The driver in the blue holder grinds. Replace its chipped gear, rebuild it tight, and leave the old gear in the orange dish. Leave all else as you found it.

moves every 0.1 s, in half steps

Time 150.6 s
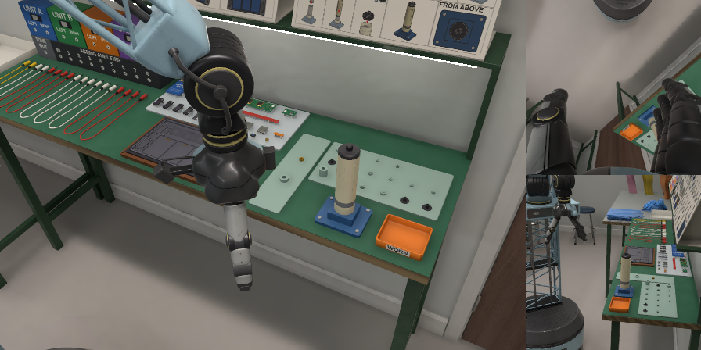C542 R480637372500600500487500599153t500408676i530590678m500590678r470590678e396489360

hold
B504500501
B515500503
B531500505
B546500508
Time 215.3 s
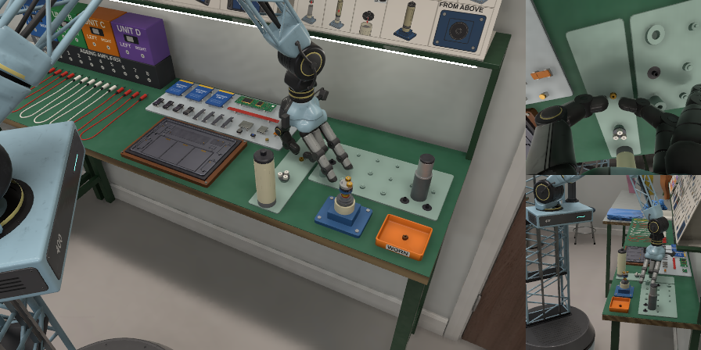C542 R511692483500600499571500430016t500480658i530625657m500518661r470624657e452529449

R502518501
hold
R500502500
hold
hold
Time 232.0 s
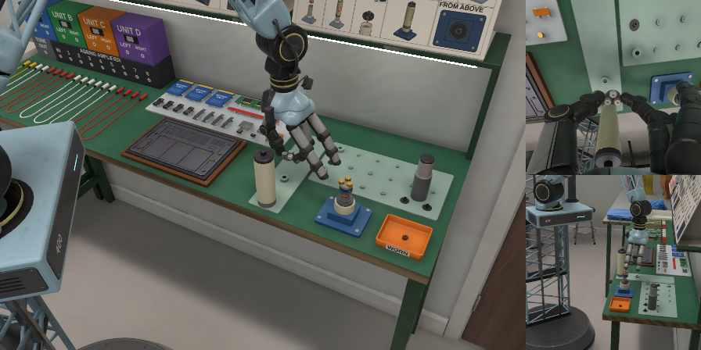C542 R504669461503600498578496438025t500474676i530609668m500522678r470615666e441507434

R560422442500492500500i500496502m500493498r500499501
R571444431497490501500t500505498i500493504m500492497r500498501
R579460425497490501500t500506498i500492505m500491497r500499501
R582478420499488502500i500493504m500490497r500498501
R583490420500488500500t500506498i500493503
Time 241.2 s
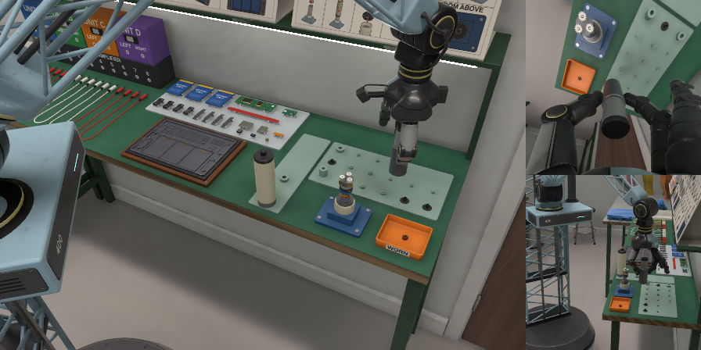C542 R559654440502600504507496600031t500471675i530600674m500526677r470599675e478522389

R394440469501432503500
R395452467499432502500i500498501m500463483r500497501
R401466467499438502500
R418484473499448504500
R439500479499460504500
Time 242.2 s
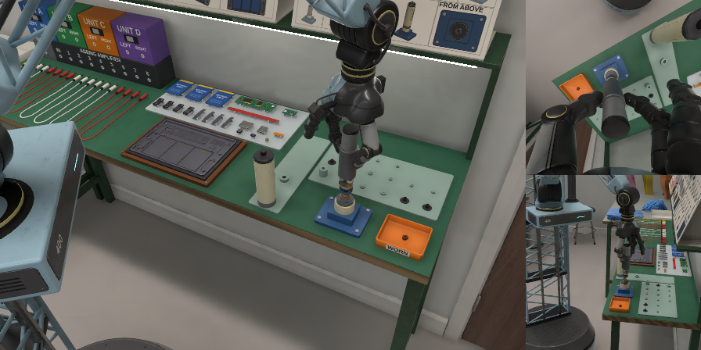C542 R532649432498600503450496586031t500472675i530598675m500526677r470595676e464505374

hold
hold
R499510497502500501500
R499524497503500499500
R499540497
R500546500
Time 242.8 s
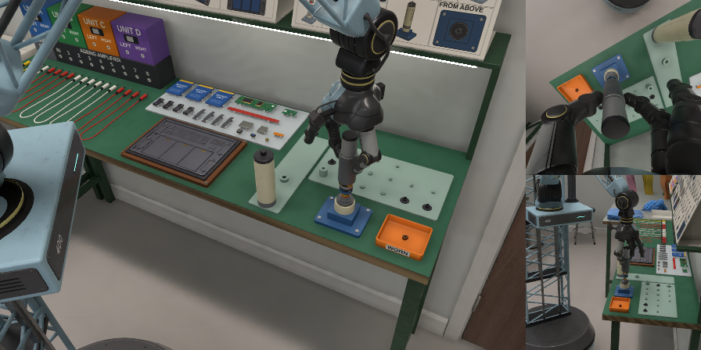C542 R532653432499600504450496586031t500472675i530598675m500526677r470595676e466507374

R500550500
R500550500
R498542499
R498532499
R501518498
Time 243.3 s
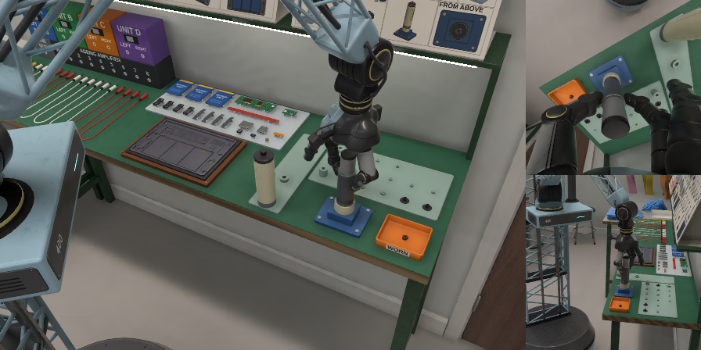C542 R532665432499600504450496586031t500472675i530598675m500526677r470595676e471513376

R501508498
R500500500
R500500500
R500500500
hold
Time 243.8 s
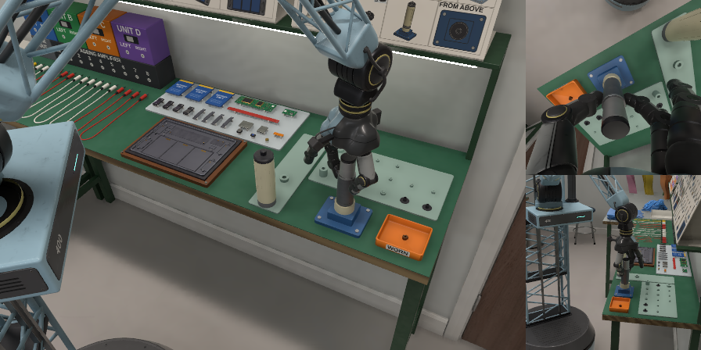C542 R532666432499600504450496586031t500472675i530598675m500526677r470595676e472514377

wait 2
R500502500500498500500t500513496m500480493
Rt500499500m500499500
Rm500501500
hold
Rt500499500
R500498500m500500499
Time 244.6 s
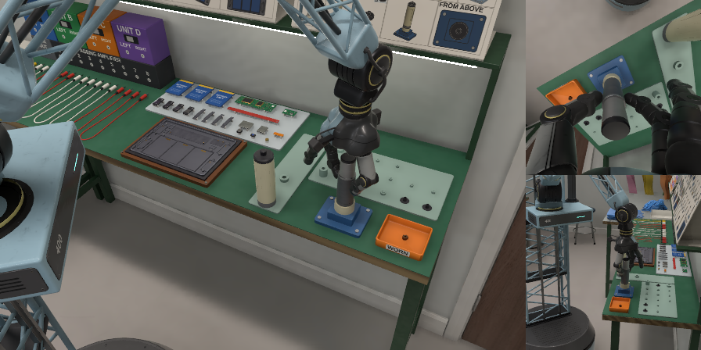C542 R532667432499600504449496586036t500469675i530598675m500528677r470595676e472514377

R500488500t500495500i500502499m500504500r500502499
R500470500t500490500i500514492m500510500r500515492
R500442500t500487500i500516490m500513501r500517491
R497416501t500491501i500515490m500510501r500516490
R490404505500496500500t500495500i500513490r500515490
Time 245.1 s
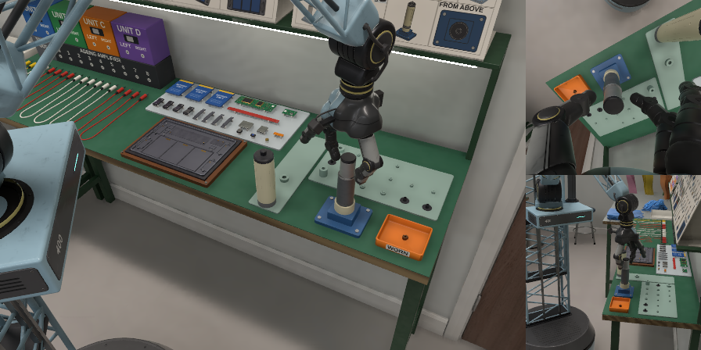C542 R532654432499600504449496586060t500457676i530614665m500541678r470612666e467509375

R476406508500492500500t500498500i500511491r500513491
R449424517499484502500i500508493r500509493
R422446526499474502500r500504496
R396476533499466502500
R386498536499460502500i500501499r500501499
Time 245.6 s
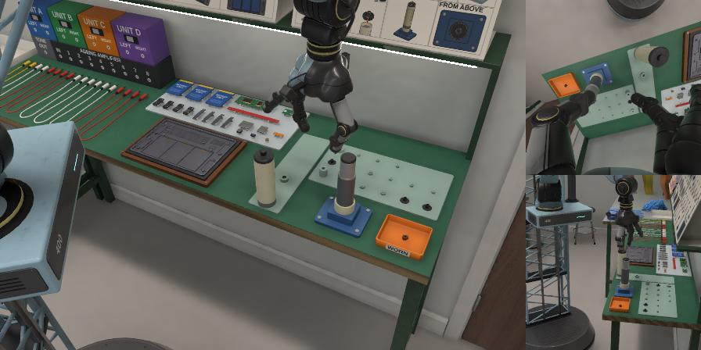C542 R515640438498600504433496574062t500456676i530624657m500542678r470624658e453497373

R381516537499460502500
R386528536499462502500i500501500
R401532529499468502500
R425532523499476502500
R452528514499484502500
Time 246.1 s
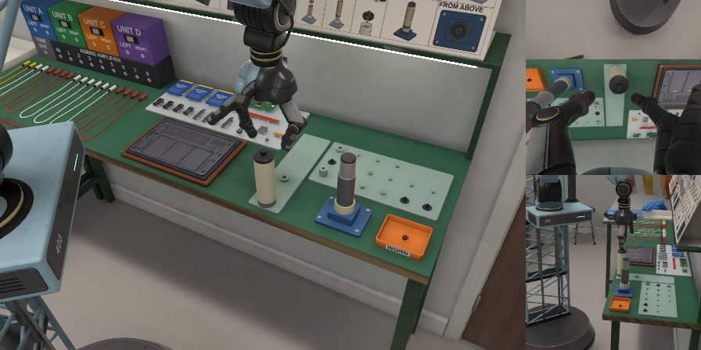C542 R491646445497600502415496552062t500456676i530625657m500542678r470625657e447493378

R471522508499490502500
R485514505
R495508502
hold
hold
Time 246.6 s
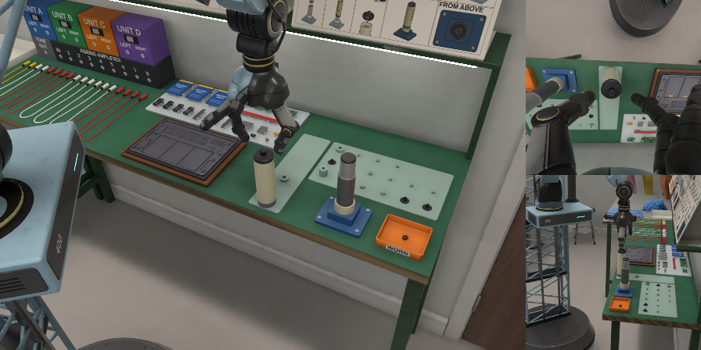C542 R488649446496600502413496550062t500456676i530625657m500542678r470625657e449494380

hold
R503508499
R503520499
R503542499
R502558501
R500562500
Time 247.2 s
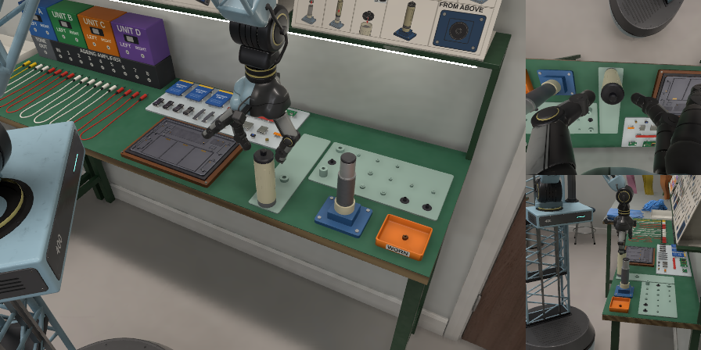C542 R488657446496600502413496550062t500456676i530625657m500542678r470625657e454498382

R500552500
R498536499
R500524500
hold
R500506500
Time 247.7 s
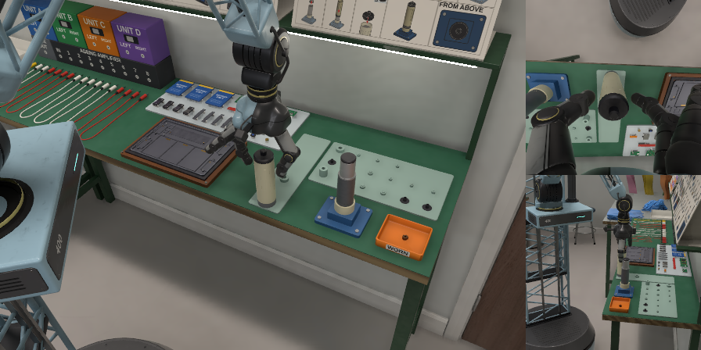C542 R488666446496600502413496550062t500456676i530625657m500542678r470625657e459502386

hold
hold
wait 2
Rt500503500m500496500
R500498500500498500500t500507500m500493500
Rt500510500m500490500
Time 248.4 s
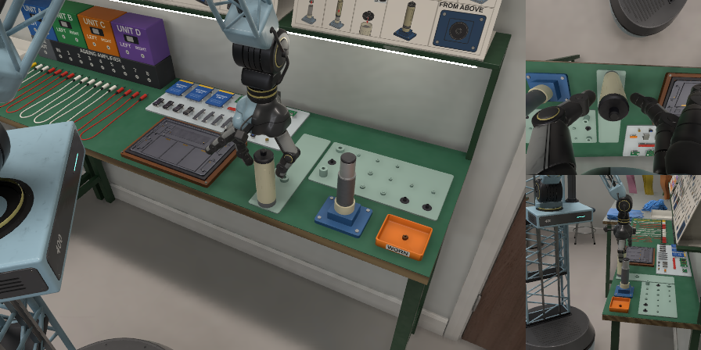C542 R488666446496600502413496549057t500458676i530625657m500539678r470625657e459502386

Rt500512500m500489500
Rt500503500m500494499
Rt500511497i500497503m500482495r500495504
Rt500520494i500494506m500469488r500493506
R498498499t500527490i500492507m500461483r500493506
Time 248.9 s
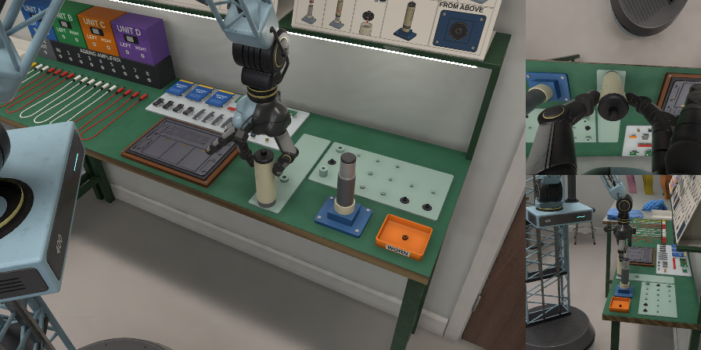C542 R488666446496600502413496549040t500466676i530622659m500529678r470621660e459502386

R498486499i500491507m500463484r500492506
R501468498t500526491i500491507m500462484r500492506
R506440496500496500500i500493505m500463484r500492506
R513414494500492500500i500493504r500492505
R534394489500482500500t500525492i500496502m500463485r500492505
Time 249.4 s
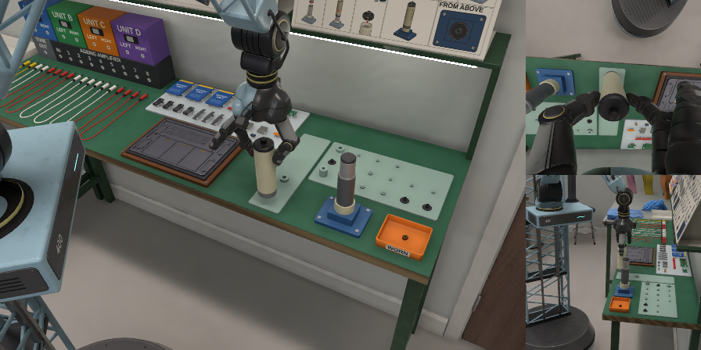C542 R489655446497600502412496547038t500468675i530609669m500529677r470609669e453497381

R552388486500470500500i500495503r500493504
R570392477500458500500i500493504r500493504
R582400475499450502500
R594410471499444502500
R601418470499440502500t500523492i500496502m500464485r500497501
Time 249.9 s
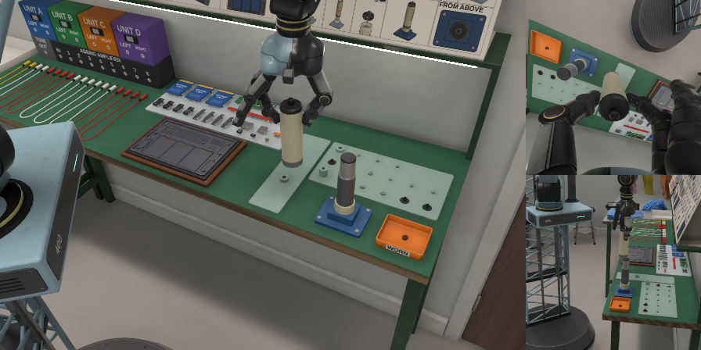C542 R506629440496600501401496512038t500468675i530601674m500529677r470600674e448494367

R604430467500438500500m500465486
R603440466500438500500i500497501r500497501
R592464471500444500500i500498501r500497501
R575486477500454500500i500498501
R546510485500472500500i500497501
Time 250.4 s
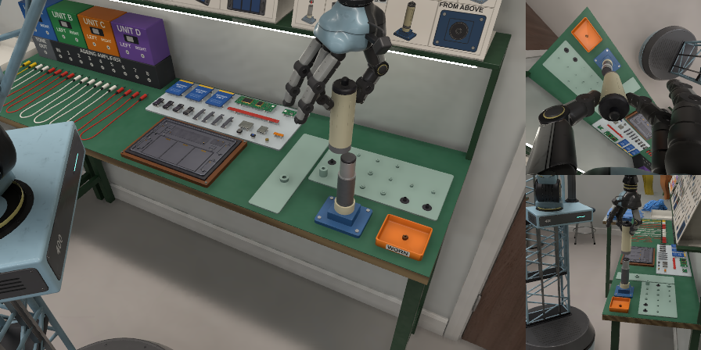C542 R530617433496600499407495464038t500468675i530597676m500529677r470595676e458502357

R522520493501486498500
R507518498
R502508501
hold
hold
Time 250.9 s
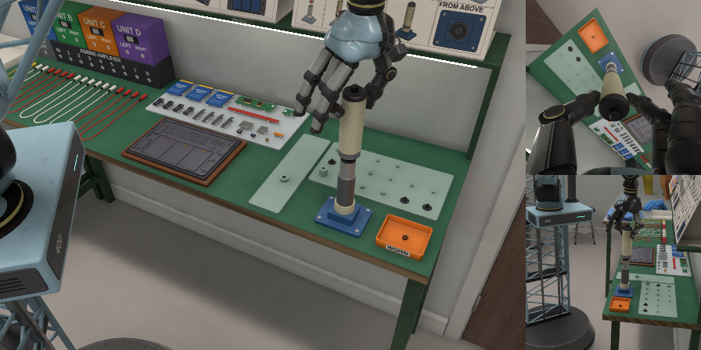C542 R532620432496600499409496458038t500468675i530594676m500529677r470595676e461505356

hold
R498510499498500499500
R499524502
R499544502
R500560500
R501568498
